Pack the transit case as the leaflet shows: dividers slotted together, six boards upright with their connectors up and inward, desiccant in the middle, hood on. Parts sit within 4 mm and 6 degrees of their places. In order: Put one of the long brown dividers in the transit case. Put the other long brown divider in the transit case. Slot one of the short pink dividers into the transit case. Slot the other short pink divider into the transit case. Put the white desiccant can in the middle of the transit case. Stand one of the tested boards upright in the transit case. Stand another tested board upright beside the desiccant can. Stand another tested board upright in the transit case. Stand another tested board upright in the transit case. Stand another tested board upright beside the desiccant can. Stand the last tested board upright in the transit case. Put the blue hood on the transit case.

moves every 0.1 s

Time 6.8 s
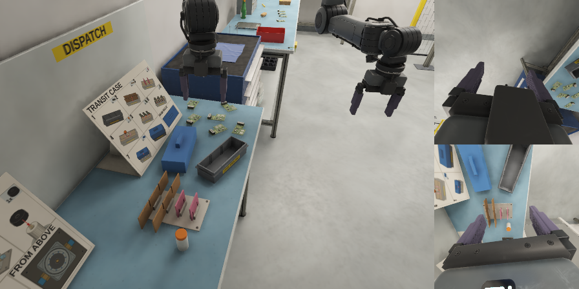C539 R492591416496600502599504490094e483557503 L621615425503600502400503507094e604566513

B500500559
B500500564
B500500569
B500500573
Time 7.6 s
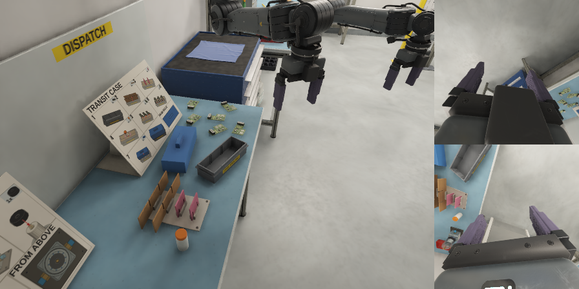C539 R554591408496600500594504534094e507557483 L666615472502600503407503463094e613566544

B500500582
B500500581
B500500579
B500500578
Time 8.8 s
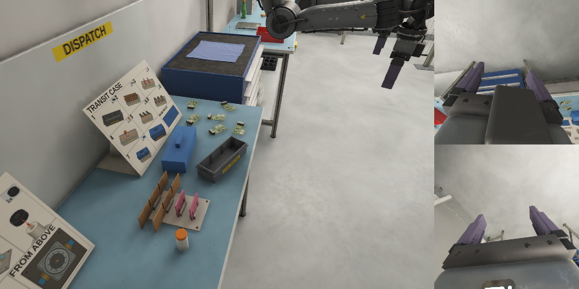C539 R632591442497600498557504582094e552557477 L687615560500600504445503416094e601566588

B500500530
B500500523
B500500515
B500500507
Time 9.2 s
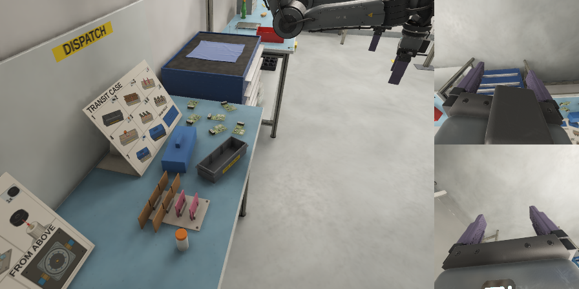C539 R639591448497600497552504586094e557557478 L686615569499600504451503413094e598566593

hold
hold
R500501500 L500501500
R500504500e500504500 L500504500e500504500
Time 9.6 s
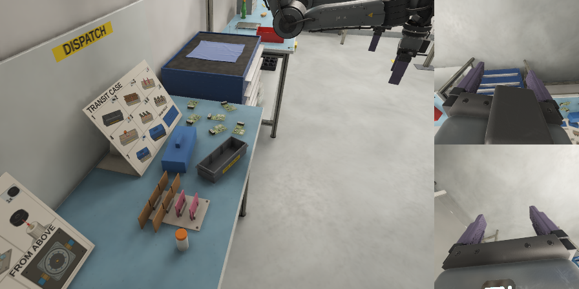C539 R639591448497600497552504586094e558557478 L686615569499600504451503413094e598566593

R500510500e500510500 L500510500e500510500
R500516500e500517500 L500516500e500517500
R500521500e500520500 L500521500e500520500
R500525500e499521500 L500525500e499521499
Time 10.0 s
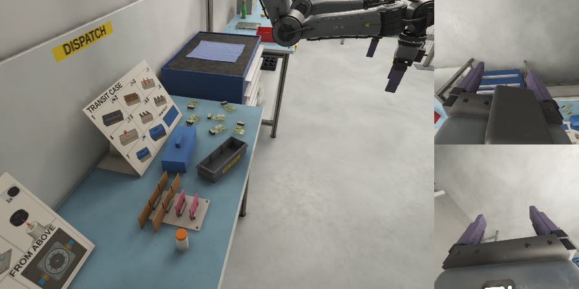C539 R639599448497600498552504586094e558564478 L686624569499600504451503413094e598573593

R500524500e499521500 L500524500e499520499
R500521500e500520500 L499521500e500520500
R500520500e500520500 L500519500e500520501
R500520500e500520500 L500520500e500520500
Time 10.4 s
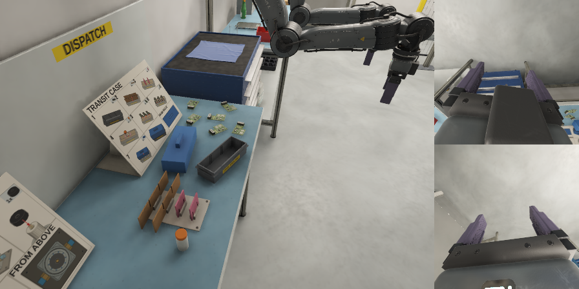C539 R639609448497600498552504586094e557573478 L686633569499600504451503413094e598582593

R500520500e500520500 L500520500e500520500
R500520500e500520500 L500520500e500520500
R500520500e500520500 L500520500e500520500
R500520500e500520500 L500520500e500520500
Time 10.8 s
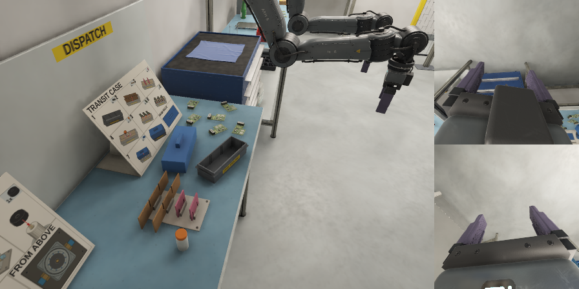C539 R639618448497600497552504586094e557582478 L686642569499600504451503413094e598591593

R500519500e500520500 L500519500e500520500
R500519500e500520500 L500519500e500520500
R500519500e500520500 L500519500e500520500
R500520500e500520500 L500520500e500520500
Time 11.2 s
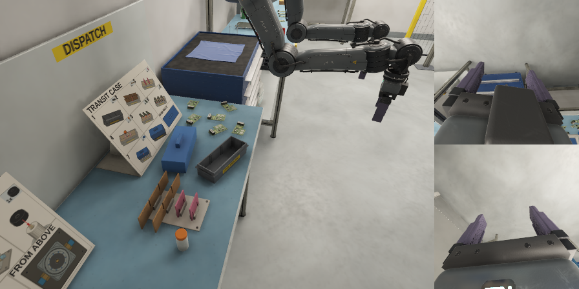C539 R639627448497600497552504586094e557590478 L686651569499600504451503413094e598599593

R500518500e500520500 L500518500e500520500
R500514500e501519500 L500514500e501520501
R500508500e501514500 L500508500e501514501
R500503500 L501503500
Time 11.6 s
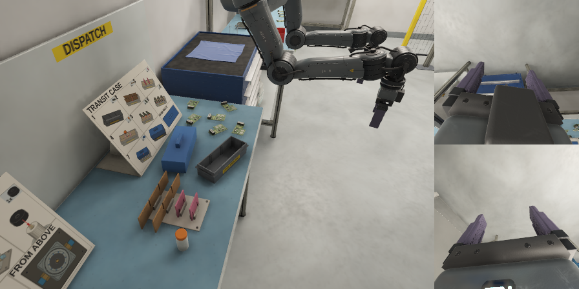C539 R638632448497600497552504586094e558598478 L686656569499600504451503413094e598608593

hold
hold
hold
hold
R500499500 L500499500
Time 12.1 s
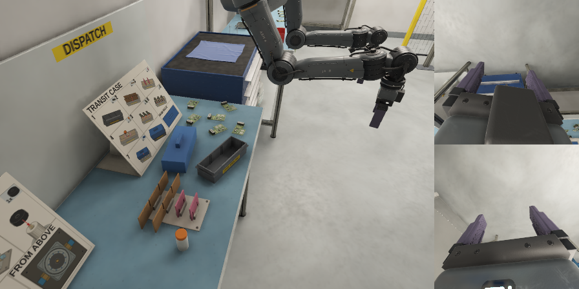C539 R638632448497600497552504586094e558598478 L686656569499600504451503413094e598607593

R500495500e500494500 L500495500e499495500
R500488500e500487500 L500488500e499487500
R501481500e500481500 L500481500e500481500
R501475500e501479500 L500475500e500479500
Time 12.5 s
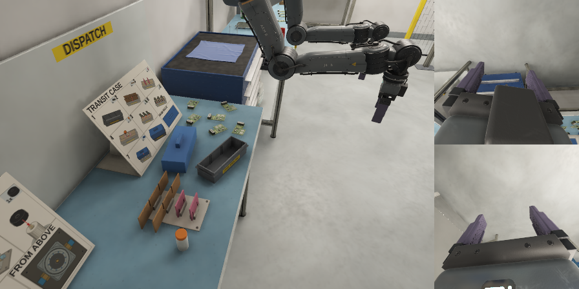C539 R639625448497600497552504586094e558593478 L686649569499600504451503413094e598603593

R500474500e501479500 L500474500e501479500
R500478500e501479500 L500478500e500480500
R500481500e500480500 L500481500e500480500
R500481500e500480500 L500482500e500480500
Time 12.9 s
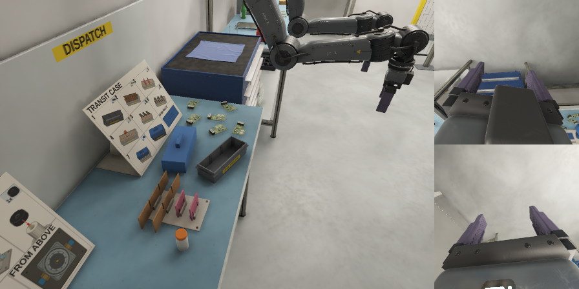C539 R639615448497600498552504586094e558584478 L686639569499600504451503413094e598593593

R500480500e500480500 L500480500e500480500
R500480500e500480500 L500480500e500480500
R500481500e500480500 L500481500e500480500
R500481500e500480500 L500481500e500480500
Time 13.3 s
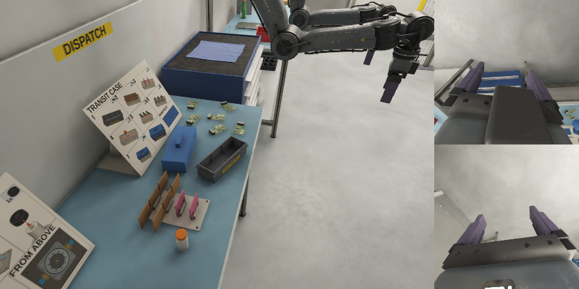C539 R639606448497600497552504586094e558575478 L686631569499600504451503413094e598584593

R500484500e499480500 L500484500e499480500
R500491500e499485500 L500490500e499484500
hold
R499500500
